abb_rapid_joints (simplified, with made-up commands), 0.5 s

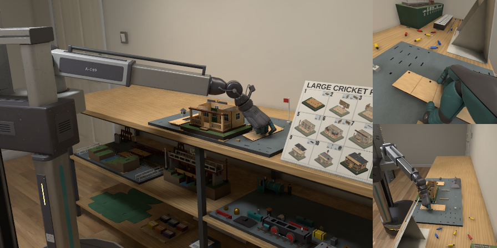R joints 69 79 291 -4 -45 57, 389 -810 21, 48 1 -88, -37 -90 -22, 25, tips 17 16 107, 17 80 106, 7 32 71, -8 28 66, -17 30 58. Torso joints 715. Base. Camera -1271 -1240 550, 87 41 -27, 41 -91 -5
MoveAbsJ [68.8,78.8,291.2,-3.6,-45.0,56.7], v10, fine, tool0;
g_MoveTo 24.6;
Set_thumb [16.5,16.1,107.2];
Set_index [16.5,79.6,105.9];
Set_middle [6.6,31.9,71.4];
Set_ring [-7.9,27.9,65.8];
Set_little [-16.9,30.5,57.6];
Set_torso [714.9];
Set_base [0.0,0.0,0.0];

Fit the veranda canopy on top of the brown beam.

MoveAbsJ [68.8,80.0,287.5,-3.4,-46.2,56.5], v40, fine, tool0;
g_MoveTo 9.6;
Set_thumb [15.2,21.1,106.2];
Set_index [17.0,74.3,104.9];
Set_middle [6.6,33.0,71.1];
Set_ring [-7.8,29.0,63.5];
Set_little [-16.6,30.8,58.2];
Set_base [0.0,0.1,0.0];
